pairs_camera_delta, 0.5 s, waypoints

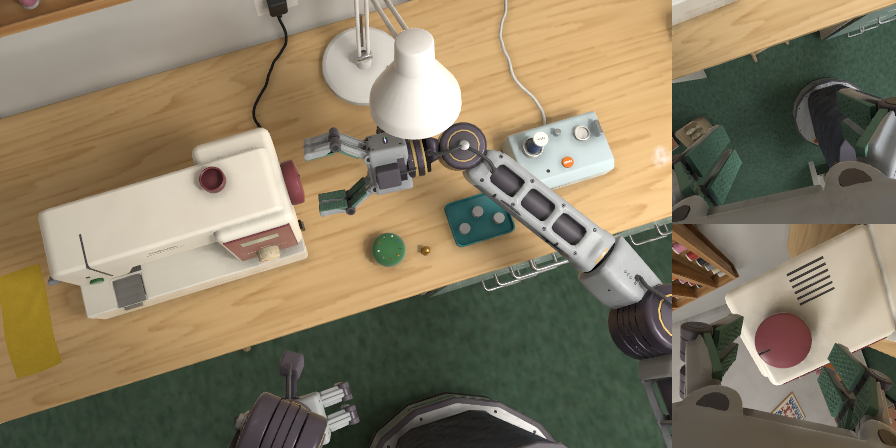R -31 -74 993, -98 20 8, 21 78 60, 94. L -50 260 845, 2 20 98, 96 -29 4, 112. Camera 1201, -2 -20 -98

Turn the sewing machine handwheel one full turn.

R: position x=-17 y=+2 z=+1 grip=-2 | L: position x=+0 y=+0 z=+0 rotation rx=+0.0 ry=-0.1 rz=+0.0
